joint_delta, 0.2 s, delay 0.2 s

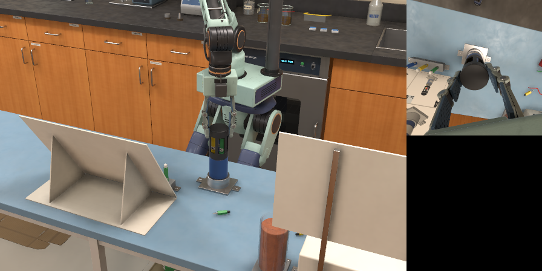R joints -9 35 34 86 -21 66 -174, 492 284 997, 0 0 -100, -64 77 0, 56. Torso joints 335. Camera 1574 1042 1691, -70 -53 -48, -60 80 -1

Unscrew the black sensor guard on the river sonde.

R517504527499484507511490
